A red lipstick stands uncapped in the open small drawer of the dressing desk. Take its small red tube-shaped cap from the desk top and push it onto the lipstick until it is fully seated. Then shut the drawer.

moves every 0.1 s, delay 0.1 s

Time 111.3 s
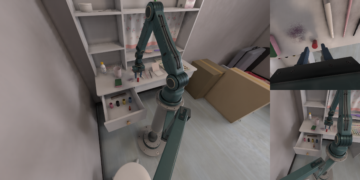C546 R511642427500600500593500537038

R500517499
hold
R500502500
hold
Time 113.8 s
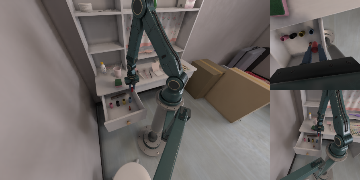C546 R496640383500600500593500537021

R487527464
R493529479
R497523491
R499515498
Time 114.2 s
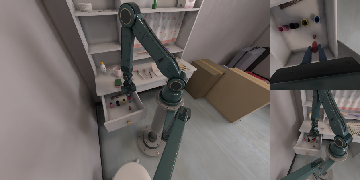C546 R491649367500600500593500537021

hold
R500502501
hold
hold
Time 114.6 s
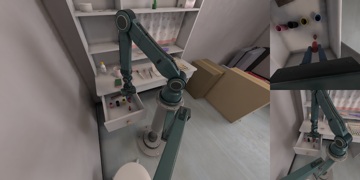C546 R490653367500600500593500537021

hold
hold
R501512498
R502524496
R502536496
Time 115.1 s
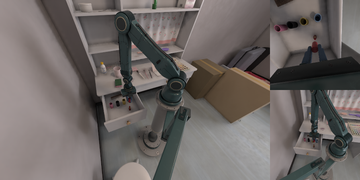C546 R491656366500600500593500537021

R501540497
R500535499
R500526500
R499514501
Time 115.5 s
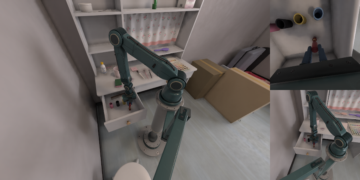C546 R491670365500600500593500537021

R500507500
R500502500
hold
hold
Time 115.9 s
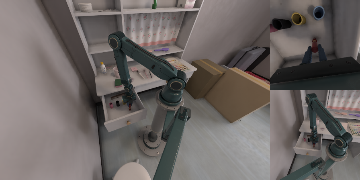C546 R491673365500600500593500537021

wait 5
R500501500
R500502501
R500504501
R499504500
R499505499
R499505499
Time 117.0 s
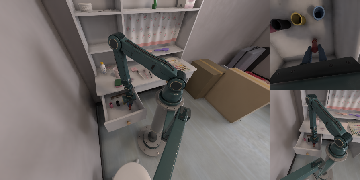C546 R491674366500600500593500537021

hold
hold
hold
R501503501
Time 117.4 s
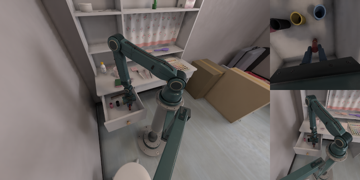C546 R491675365500600500593500537021

R501506501
R500508501
R499507500
R500506500
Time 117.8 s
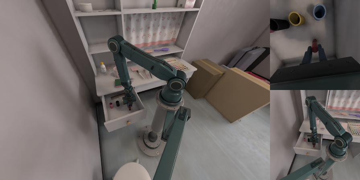C546 R491678366500600500593500537021

R500506500
R500505500
R500504500
R500506500
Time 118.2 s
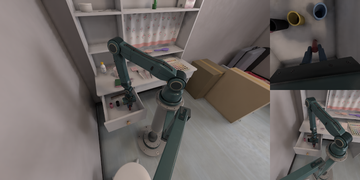C546 R491679366500600500593500537021

R501507500
hold
hold
R500503500
R500501500500500500515
R500500500500500500512
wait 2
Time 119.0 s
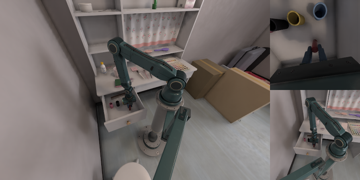C546 R491679366500600500593500537021

hold
hold
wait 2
R500490500
R500477500501500500503
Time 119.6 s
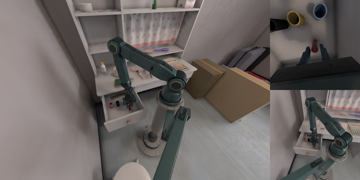C546 R491679366500600500593500537033

R500459498502500500500
R501448494503500501490
R502447483505500502500
R503456469506500502483
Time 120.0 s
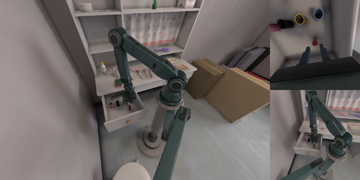C546 R491665365499600502593500537033

R504473457506500502500
R504488451506500502486
R504498449506500503500
R503501450506500503500
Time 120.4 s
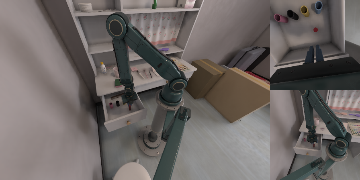C546 R492653350496599510593500537008

R503501450506500503492
R504501450506500502500
R504506450506500502500
R503519453507500502500
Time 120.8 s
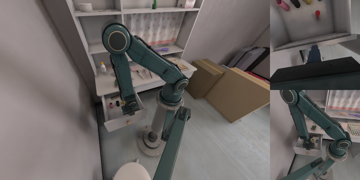C546 R494653331492598518593500537000

R502533463507500503500
R500547480507500503500
R499551497506500503500
R498544505504500502500
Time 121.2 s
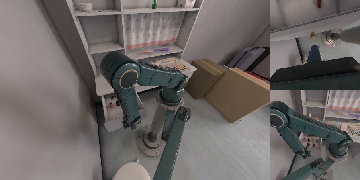C546 R495665316489595528593500537000

R498530505502500501500
R498515503
R499505501
hold
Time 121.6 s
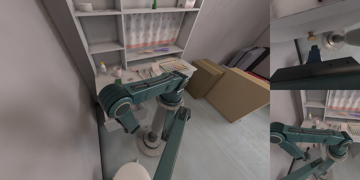C546 R494678318487594532593500537000

hold
R498500504
R496500509
R496500512
R496499512
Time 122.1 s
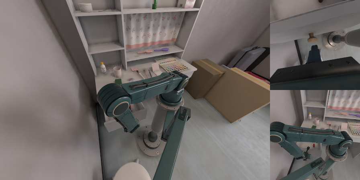C546 R493678319487594532593500537000

R495500513
R494500515
R492501521502500501500
R490501526
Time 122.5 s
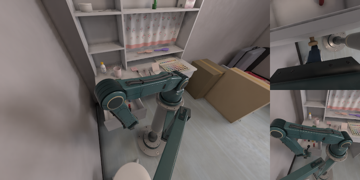C546 R491678324487594531593500537000

R488501533503500501500
R485500539504500501500
R481499547505500502500
R479498552505500502500
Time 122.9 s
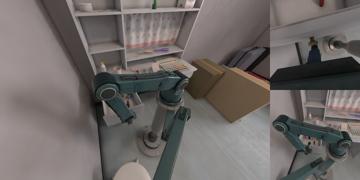C546 R487678336486593535593500537000

R478498554505500502500
R479499554506500502500
R478501555506500502500
R479501555505500502500
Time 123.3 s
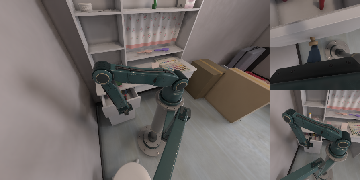C546 R478678356484590540593500537000

R479501552504500502500
R481501547503500502500
R484501539
R488500532
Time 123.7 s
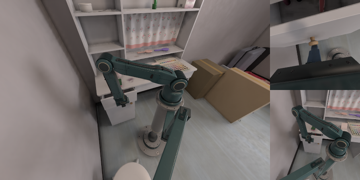C546 R470678377482587546593500537000

R491500525
R493500520
R495500514
R496500511
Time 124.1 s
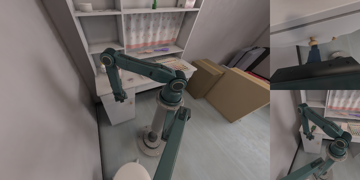C546 R466679387481587546593500537000

R497500508
R497500506
R498500504
hold
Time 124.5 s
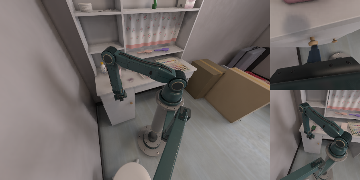C546 R465679391481587546593500537000

R499500502
R499500502
R499500503
hold
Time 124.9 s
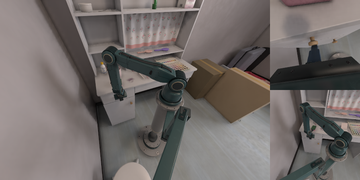C546 R465679391481587546593500537000

R498500503
R498500504
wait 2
R500500498502500500519
R503499491502500500540
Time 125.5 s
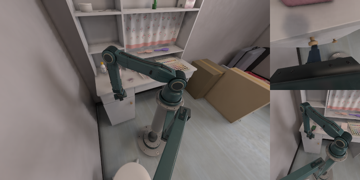C546 R465679391482587545593500537000

R508494480501500500540
R512488473500500500540
R510480471500500500540
R508477473500500500540
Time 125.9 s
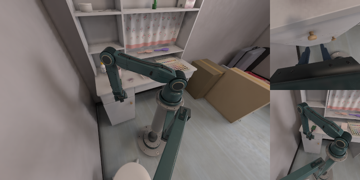C546 R467676385481587546593500537044

R506478480500500500540
R506483487500500500526
R504491494
hold
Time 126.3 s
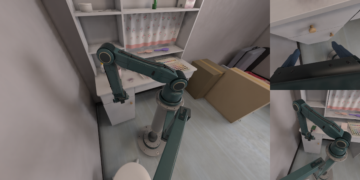C546 R470668377481587546593500537110

hold
R500500500
hold
hold
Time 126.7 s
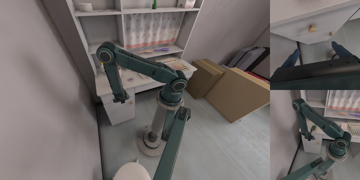C546 R471667376481587546593500537110

hold
hold
hold
hold
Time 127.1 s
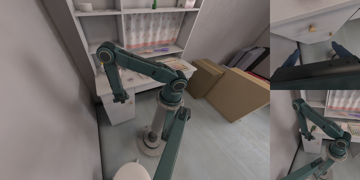C546 R471667376481587546593500537110

done
